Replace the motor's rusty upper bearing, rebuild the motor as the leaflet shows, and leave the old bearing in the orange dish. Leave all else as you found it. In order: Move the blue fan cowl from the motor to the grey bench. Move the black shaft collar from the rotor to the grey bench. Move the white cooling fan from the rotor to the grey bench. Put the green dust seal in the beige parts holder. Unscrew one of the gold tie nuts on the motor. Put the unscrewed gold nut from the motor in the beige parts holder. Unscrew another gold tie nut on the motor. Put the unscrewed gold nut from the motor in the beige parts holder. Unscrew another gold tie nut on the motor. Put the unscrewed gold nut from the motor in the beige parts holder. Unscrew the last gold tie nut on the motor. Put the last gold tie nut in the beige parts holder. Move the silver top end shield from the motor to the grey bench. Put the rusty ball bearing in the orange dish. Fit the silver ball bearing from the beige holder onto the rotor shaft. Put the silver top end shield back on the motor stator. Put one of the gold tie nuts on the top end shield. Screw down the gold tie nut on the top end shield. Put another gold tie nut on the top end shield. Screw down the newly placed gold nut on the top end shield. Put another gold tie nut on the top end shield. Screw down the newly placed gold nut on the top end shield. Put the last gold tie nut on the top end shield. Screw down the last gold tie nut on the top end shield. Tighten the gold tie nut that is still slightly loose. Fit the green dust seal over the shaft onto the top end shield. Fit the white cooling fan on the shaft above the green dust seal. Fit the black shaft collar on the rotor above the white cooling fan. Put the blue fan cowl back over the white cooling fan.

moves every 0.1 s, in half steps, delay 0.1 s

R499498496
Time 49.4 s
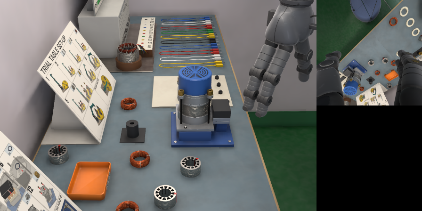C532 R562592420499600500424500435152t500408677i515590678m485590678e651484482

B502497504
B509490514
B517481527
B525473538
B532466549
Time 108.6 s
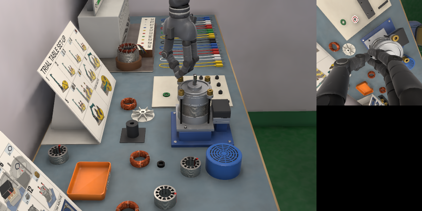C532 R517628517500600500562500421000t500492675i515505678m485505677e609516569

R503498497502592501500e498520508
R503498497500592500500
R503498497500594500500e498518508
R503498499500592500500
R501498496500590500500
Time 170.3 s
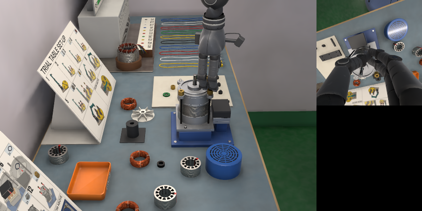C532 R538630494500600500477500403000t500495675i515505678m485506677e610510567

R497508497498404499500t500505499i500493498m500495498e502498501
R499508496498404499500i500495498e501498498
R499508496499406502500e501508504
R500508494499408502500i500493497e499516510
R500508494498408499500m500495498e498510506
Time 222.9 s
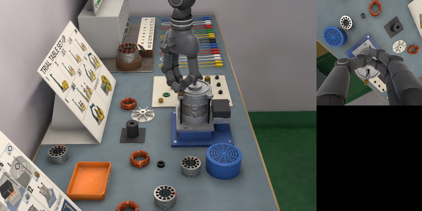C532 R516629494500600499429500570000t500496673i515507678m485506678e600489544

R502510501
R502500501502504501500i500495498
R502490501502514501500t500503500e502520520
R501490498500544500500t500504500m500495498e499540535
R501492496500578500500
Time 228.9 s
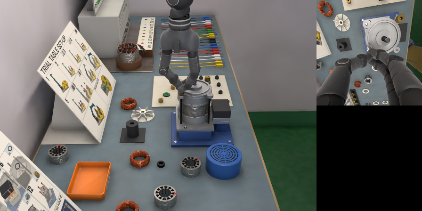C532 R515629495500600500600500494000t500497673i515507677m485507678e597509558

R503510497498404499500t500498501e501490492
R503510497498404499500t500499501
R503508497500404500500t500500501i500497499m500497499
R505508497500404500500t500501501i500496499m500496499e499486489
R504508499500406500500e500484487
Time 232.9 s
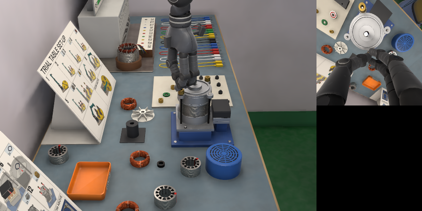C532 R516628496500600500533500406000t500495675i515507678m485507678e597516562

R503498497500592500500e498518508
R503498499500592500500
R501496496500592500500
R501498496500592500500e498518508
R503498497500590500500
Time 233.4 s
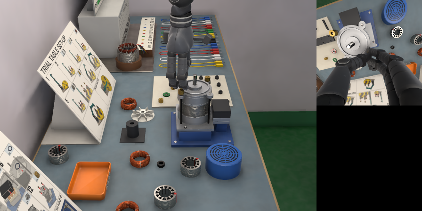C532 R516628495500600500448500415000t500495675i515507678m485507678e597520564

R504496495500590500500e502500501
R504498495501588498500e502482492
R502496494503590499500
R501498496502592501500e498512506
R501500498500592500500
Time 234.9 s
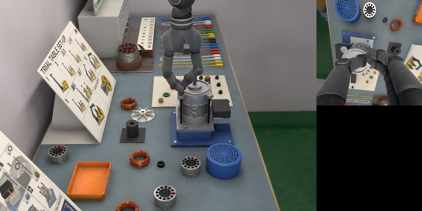C532 R517629495500600499402500480000t500496674i515506678m485506678e597513561

R498512499500404500500t500501500m500496498e499494496
R498512499499404502500e499494496
R499512497499406502500t500502500e501492496
R499512497500410500500e499494496
R499512497500408500500t500502499i500496498e497508503
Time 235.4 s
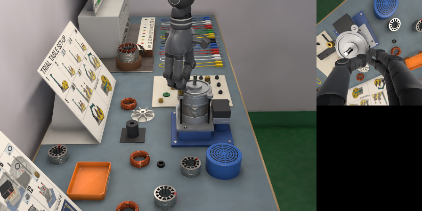C532 R516629495500600500454500411000t500496673i515506678m485506678e598509558

R499512497500408500500e498510506
R499512497500406500500e499498497
R499510496498402499500t500501500e500492494
R499510496498402499500e500490494
R499510496500406500500t500501500m500497498e500490494
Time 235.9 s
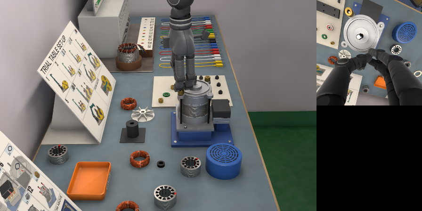C532 R516629496500600500540500408000t500496672i515506678m485506678e598506556

R502510494500404500500t500501500i500497498e499488491
R502510494498402499500e501488492
R502510494498404499500i500496499m500496499e501488492
R502508494500404500500e499488491
R504508495500404500500t500502501i500495499e499488491
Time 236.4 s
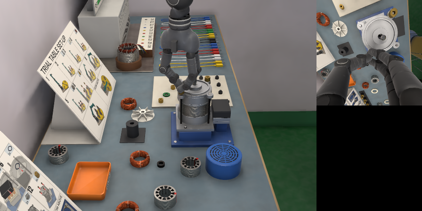C532 R515629495500600500597500475000t500496672i515506677m485506677e598500552

R503510497498406499500i500495498m500495498e501488492
R503510497498436499500
R503510497500474500500
hold
Rt500503501i500494498m500494498
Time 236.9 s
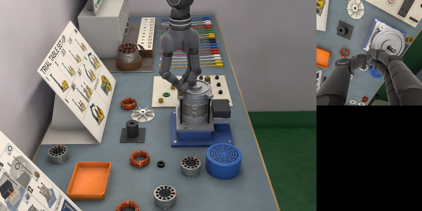C532 R515629495499600500596501530000t500497673i515506678m485506678e599497550

hold
R503500499t500499501i500498498m500498498e498518514
R504488499501502498500t500489502i500506499m500506499e500530525
R503486499500530500500t500482502i500514500m500513500
R501488498500564500500t500482503i500514501m500514501
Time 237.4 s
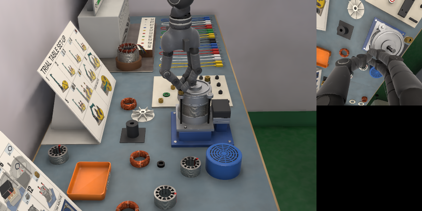C532 R515628495500600500597500525000t500492675i515509677m485509677e599501554

R501492496500580500500
R501496496501586498500e494522513
R501498498501586498500
R501500498502586501500
R503500499502586501500e496522511
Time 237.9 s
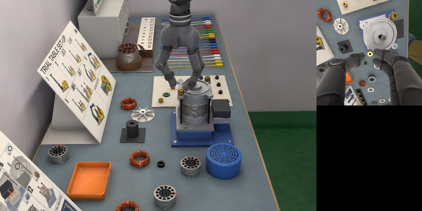C532 R515627495500600500586500449022t500477677i515521678m485521678e599506557

R504498499501586498500e498514508
R503496497500586500500e499504502
R501498496500584500500
R496502492498558499500e496516507
R490506491494522498500
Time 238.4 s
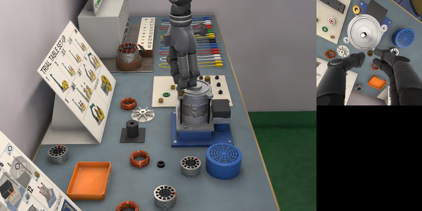C532 R516627495500600499525499403022t500477677i515521678m485521678e598509558

R492504493
hold
R501498496
hold
hold
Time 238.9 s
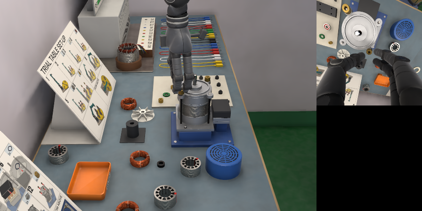C532 R514628494501600497520497402022t500477677i515521678m485521678e598510559

hold
R501506496
R502514494498500499500
R502516494
R501512496
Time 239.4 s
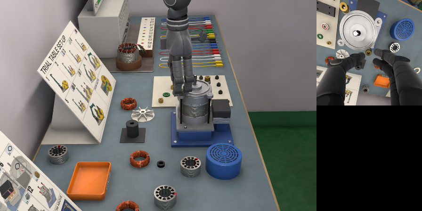C532 R514631494501600496520496402022t500477677i515521678m485521678e597512559

hold
hold
hold
hold
Rt500505500i500495500m500495500
Rt500506500
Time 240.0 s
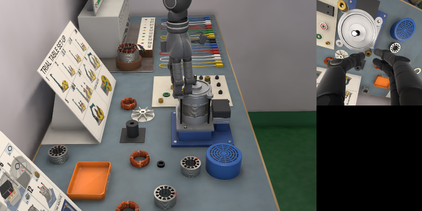C532 R514632494501600496520496402020t500478677i515520678m485521678e597512559

Rt500506500i500494500m500495500
Rt500500499i500494500m500494500
Ri500494500m500495500
Ri500498500m500494500
Ri500500499m500494500
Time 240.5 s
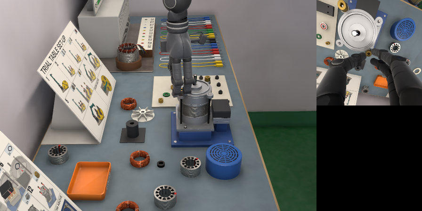C532 R514632494501600496520496402010t500480676i515514679m485512678e597512559

Rm500494500
Rt500503499i500495498m500498498
Rt500507497i500491497m500497497
R501498496502498501500t500510497i500489497m500496497
R501496496502490501500t500509497i500491497
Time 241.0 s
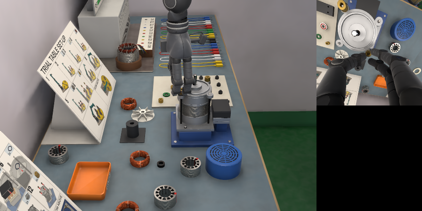C532 R514632494501600497521496402004t500482675i515513678m485506676e596512559

R501494496500480500500
R501494496500474500500i500489496m500498499
R501494496500472500500e498492493
R502492494500480500500m500499500
R502484494500488500500
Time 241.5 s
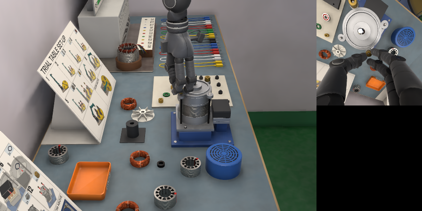C532 R514631494502600497541496409002t500483675i515513678m485503675e596510558

R501470496
R501460503500502500500
R502456520500514500500
R505460542500530500500e534490517
R508474572500552500500
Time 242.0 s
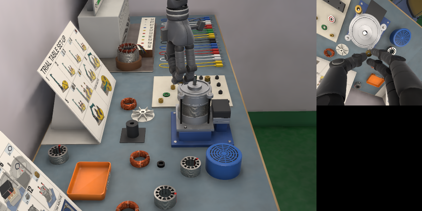C532 R515622499501600496533496406002t500483675i515513678m485503675e602506559

R512490599503570499500
R514502612503578499500e556534554
R512508613502582501500e556534549
R513518611502584501500e552540548
R513528609502586501500e544548546
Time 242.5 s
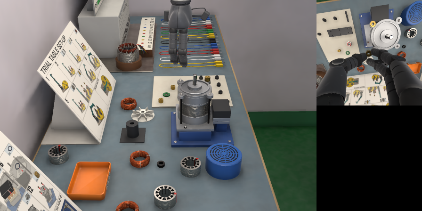C532 R518623529499600496459496409002t500483675i515513678m485503675e618514573

R513544603503586499500e537552541
R511556596503586499500e530556537
R511568590502586501500e526560536
R510576585502582501500e521562532
R510580581504580501500e516562528
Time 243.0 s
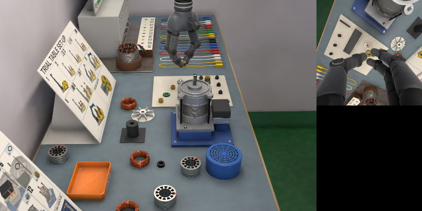C532 R521640557497600498406497467002t500483675i515513678m485503675e627529583

R510580581504580501500e513562525
R509574576502576501500e510554520
R510570568502570501500
R506564552502556501500
R503556537502540501500
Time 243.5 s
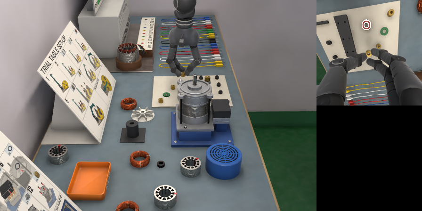C532 R524661577498600500406498535002t500483675i515513678m485503675e629543588

R503546518503520503500
R501538503
R501526496e492512499
R499512496e490508499
R501504496500500500500e494508500
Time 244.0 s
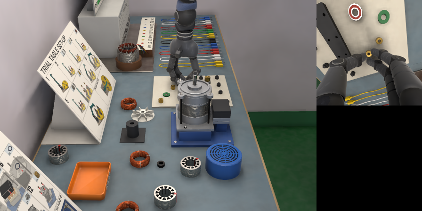C532 R524671580497600501410496543002t500483675i515513678m485503675e629548589

hold
hold
Rt500504499i500494498
Rt500499500i500499500
Rt500498500i500502500m500502500
Rt500497500i500503500m500503500
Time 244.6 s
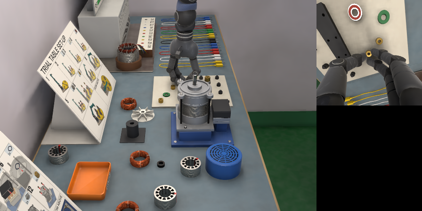C532 R524671580497600501410496543003t500482676i515513678m485503675e629548589

Rt500496500i500504500m500505500
Rt500493500i500509500m500512501
Rt500491501i500509500m500514502
R501498496t500491502i500509500m500512502
R501496496t500492502m500507502
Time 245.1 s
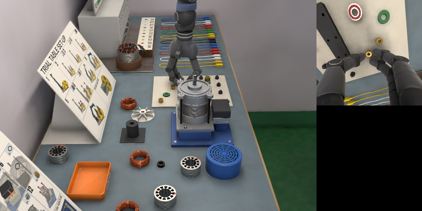C532 R524671580497600501410497543020t500476675i515522678m485516676e629548589

R503492497t500497501i500501500
R503484497t500504499i500495499m500498500
R501470498t500510497i500491498m500495498
R504454482500498500500t500511497i500491498m500493498
R509440459500496500500t500498502i500502501m500503501
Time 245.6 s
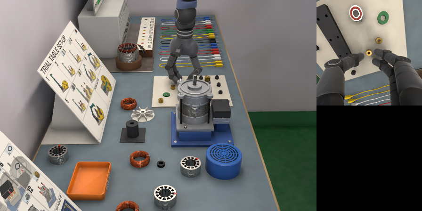C532 R524667580497600501410497543017t500479674i515519677m485517676e630546589

R514430435501492498500t500498502i500501501m500502501e504466493
R519428420501490498500t500496503i500505502m500506502e501462490
R520430412499490497500t500499501i500502501e501468492
R520430412499490497500e497470491
R520430412499490497500e494466487
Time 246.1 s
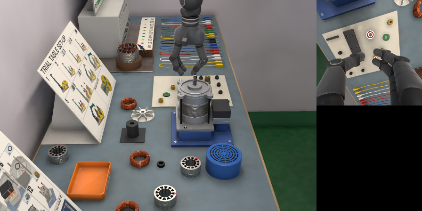C532 R528649560497600501407496536021t500477677i515521678m485521678e632536587

R521430410497490497500e494468487
R522432411497490495500e490448480
R523436409499490496500e486434470
R520444404499490497500e486428466
R523458402497492497500e484434465
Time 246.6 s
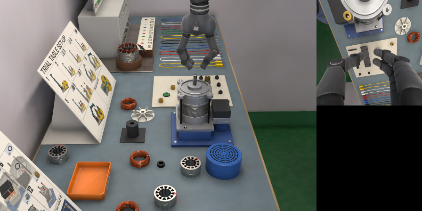C532 R534631536498600501404498527022t500477677i515521678m485521678e630520580

R522470412497492497500e481458473
R518484426499492497500e480482483
R513494445e484494491
R510496463499498497500
R504496480498498499500
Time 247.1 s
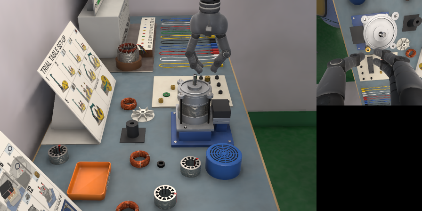C532 R539626517499600501402499521022t500477677i515521678m485521678e625512575

hold
R502498494
hold
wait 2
Rt500505500i500495500m500496500
Rm500495500
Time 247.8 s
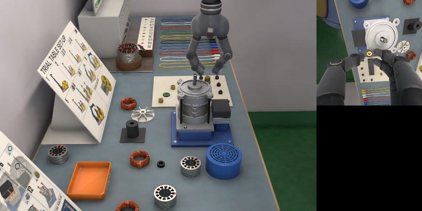C532 R539626515500600500402500520022t500477677i515521678m485521678e625512575

Rt500506500i500494500m500495500
Rt500506500i500494500m500495500
Rt500505500i500494500m500495500
Rt500505500i500494500m500494500
Rt500505500i500494500m500494500
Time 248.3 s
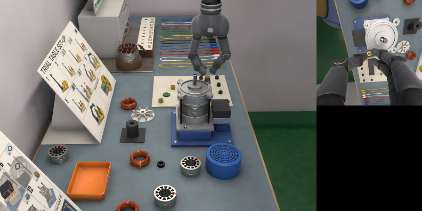C532 R539626515500600500402500520004t500486677i515512678m485514678e625512575

Rt500505500m500494500
Rt500503499i500498499m500498499
R503504499t500505498i500495498m500496498
R503510499t500508496i500493497m500494497
R503510499t500507497
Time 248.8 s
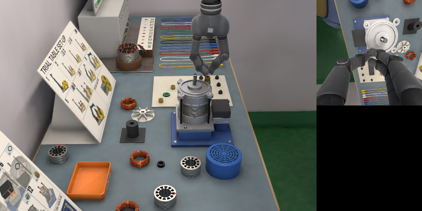C532 R539627515500600500402500520000t500492676i515506678m485507677e625513575

R503510497t500504499i500497499m500497499
R501512496t500501500i500499500m500500501
R501514496500498500500
R501512498500488500500t500501500
R501512498500474500500t500503499i500497499m500497499e496504499
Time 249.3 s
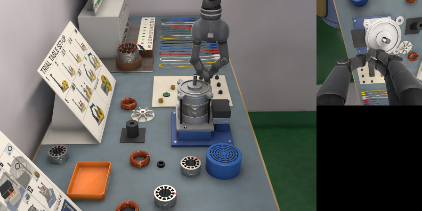C532 R539630515500600500402500518000t500494675i515506678m485507678e624515576

R500512500500446500500t500505499i500495498m500495498e500502500
R500512500500418500500
R500512500500408500500e501498498
R498512499500406500500t500504499m500496498e499494496
R498512499500406500500e500498500
